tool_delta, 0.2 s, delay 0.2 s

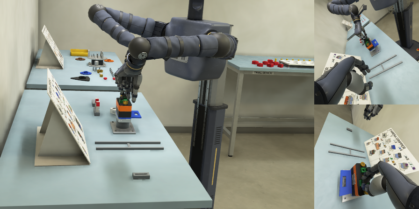R -100 480 1898, 1 100 0, -39 0 -92, 8, tips 15 35 124, 24 57 126, 5 58 125, -10 43 56, -22 42 51. L -59 402 1538, 0 100 0, 30 0 -96, 26, tips 14 -26 124, 24 -67 125, 6 -67 125, -10 -40 66, -22 -39 60. Base. Camera 1490, 2 27 96, 100 -8 0

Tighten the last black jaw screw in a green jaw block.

R501502499499499578492t502513496i498492497m500494497r500499500l500500500 L500500501500500500501t500500500i500500500m500500500r500500500l500500500 B500500500
